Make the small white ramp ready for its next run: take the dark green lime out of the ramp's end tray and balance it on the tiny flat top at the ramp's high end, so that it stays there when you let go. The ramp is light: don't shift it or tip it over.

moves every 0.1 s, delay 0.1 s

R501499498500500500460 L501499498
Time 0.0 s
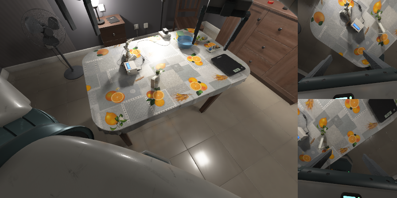C557 R569578373500600500594500465128e614535305 L425572392500600500594500465128e379497320

R495501501501500500460
R487505505501500500460e490492504
R476511511502499499464e483485506
R467517515504499499500e477488511 L500498499
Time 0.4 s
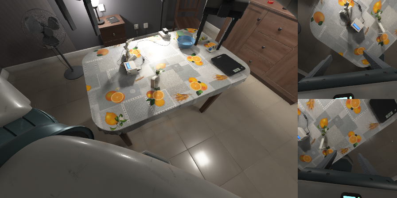C557 R566579373500600500594500465071e613534304 L424571390500600500594500465128e378497318

R461524518505499498500e473500514
R457530519506499498500
R457535520507499498500
R457537520508499498500
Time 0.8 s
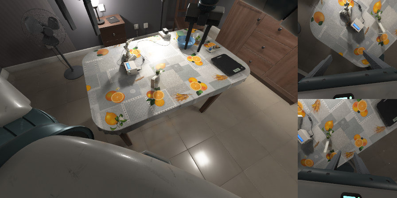C557 R552589381503600506594499466052e604533310 L425572392500600500594500465128e379497320

R458539519508498498500
R459540518509498498500
R460542518509498498500
R462543518509498498500
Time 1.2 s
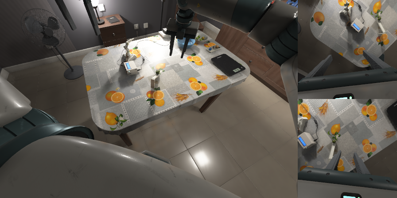C557 R537603389506599516595500468052e593540316 L425572392500600500594500465128e379497320

R464545518508498498500
R467546518507499498500e466534510
R470547517507499499500e468536507
R474546516506499499500e467535506
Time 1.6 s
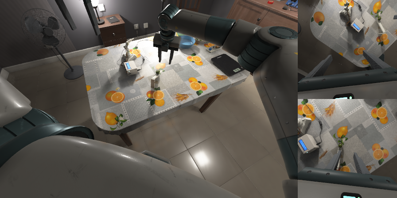C557 R523622397508596525595500470052e579553320 L425572392500600500594500465128e379497320

R480543514505499499500
R486539512
R492533510
R496526507
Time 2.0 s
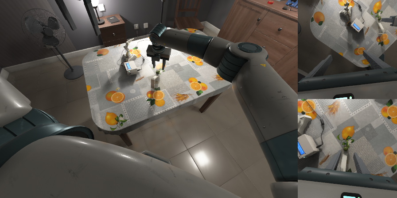C557 R517636401509595528595500470052e572560321 L425572392500600500594500465128e379497320

R500517504
R500508502501500500500
hold
hold
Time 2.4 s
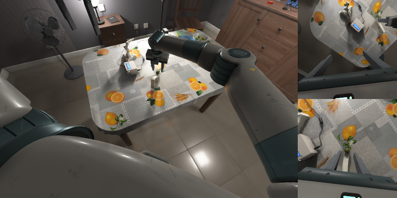C557 R516642403509595529596500470052e568565321 L425572392500600500594500465128e379497320

R501499498
R501499498500500500494
R501504500
R502511503
R502519505501500500500
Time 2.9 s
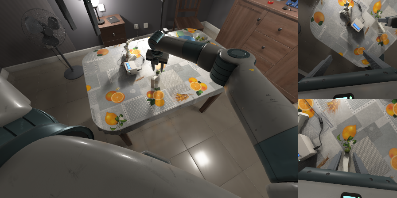C557 R516644404509595529595500470046e567566321 L425572392500600500594500465128e379497320

R502522506
R502520505
R502516504
R502510502
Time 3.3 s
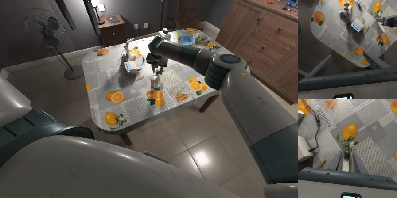C557 R517651406509595529596500470046e564570321 L425572392500600500594500465128e379497320

hold
hold
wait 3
R501498498
hold
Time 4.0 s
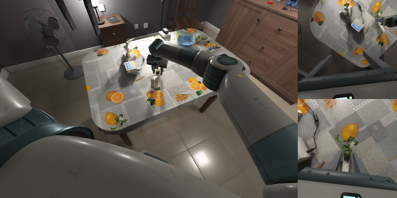C557 R517653406509595530596500470046e563572320 L425572392500600500594500465128e379497320

hold
R501498498
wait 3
R500499499
R499499499
R499499499
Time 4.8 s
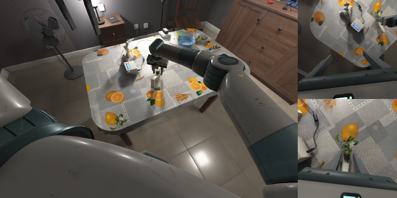C557 R517653406509595530596500470046e564571320 L425572392500600500594500465128e379497320

hold
hold
R500498499500500500478
hold
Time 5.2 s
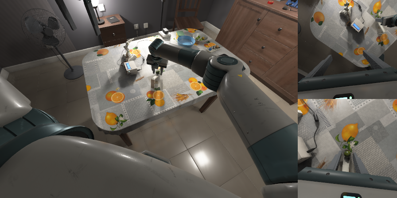C557 R517653406509595530596500470046e563571320 L425572392500600500594500465128e379497320

hold
hold
R501499498
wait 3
R500488497
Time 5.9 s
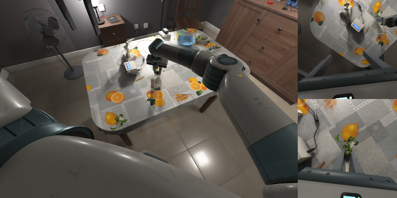C557 R517653406509595530596500470026e563571320 L425572392500600500594500465128e379497320

R499477494
R497462487497500501500
R495455478494500502500
R491451468491500503500
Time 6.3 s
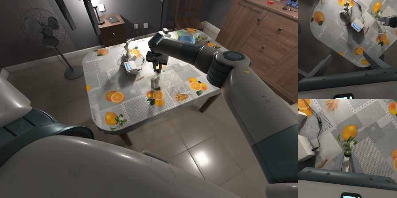C557 R516642403508596527596500470026e567565321 L425572392500600500594500465128e379497320

R488453459489500504500
R486462453488500504500
R485473451489500503500
R486488455492500502500
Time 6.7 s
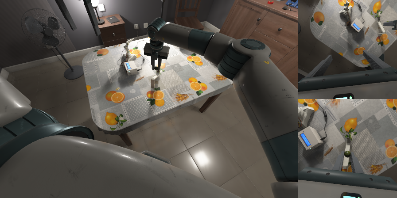C557 R511628388504599515595501470026e573557321 L425572392500600500594500465128e379497320

R488499461495499501500
R491507470497500501500
R495510478
R498507488
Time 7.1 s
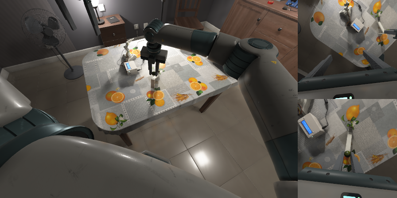C557 R508629378503599511596500470026e575557321 L425572392500600500594500465128e379497320

R499503494
hold
R500500498499499500500
hold
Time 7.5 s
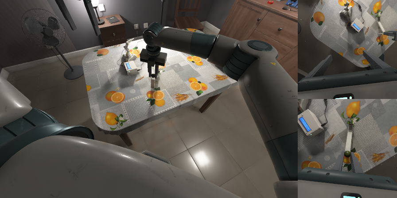C557 R507630376503599511595500470026e576558321 L425572392500600500594500465128e379497320

hold
hold
R501502498
R501505498
R501506498
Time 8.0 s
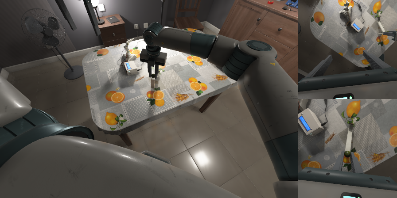C557 R507631375503599510596500471026e576559321 L425572392500600500594500465128e379497320

R500505499
R500503499
R500502499
Re497507500
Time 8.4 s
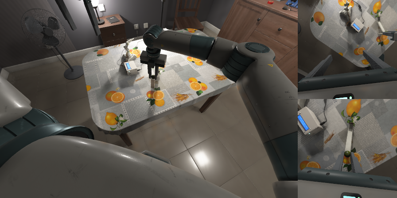C557 R507633375503599510596500471026e576560321 L425572392500600500594500465128e379497320

hold
hold
hold
hold
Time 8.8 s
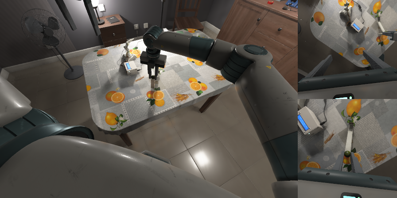C557 R507634376503599510596500471026e576562320 L425572392500600500594500465128e379497320

R501499498501500500526
hold
hold
R500499499
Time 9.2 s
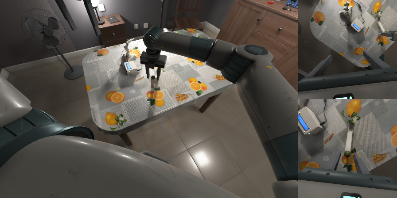C557 R507634375503599511596500471052e576562320 L425572392500600500594500465128e379497320

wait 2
R500493498
R500484497
R500472497
R500461496
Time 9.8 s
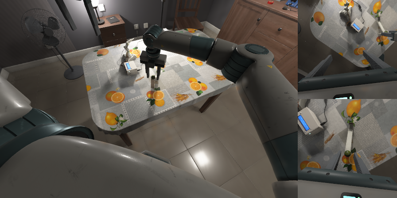C557 R507632375503599510596500471052e576561320 L425572392500600500594500465128e379497320

R500455496
R500456496
R500462497
R500469497
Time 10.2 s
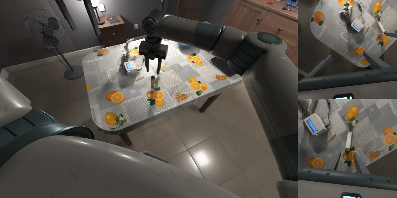C557 R507617374503599511596500471052e577552321 L425572392500600500594500465128e379497320

R500478498
R501487498
hold
hold
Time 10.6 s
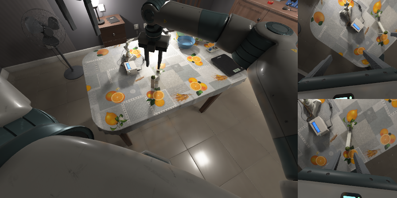C557 R507609374503599511596500471052e577547321 L425572392500600500594500465128e379497320

hold
R500499499
hold
hold
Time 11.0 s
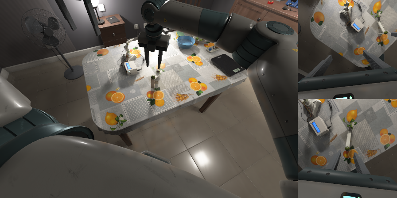C557 R507609374503599510596500471052e576547321 L425572392500600500594500465128e379497320

hold
hold
hold
hold
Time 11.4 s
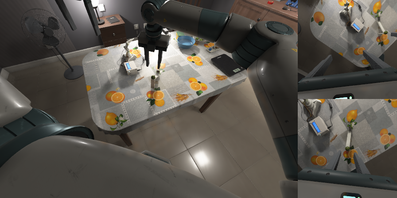C557 R507609374503599510596500471052e576547321 L425572392500600500594500465128e379497320

done
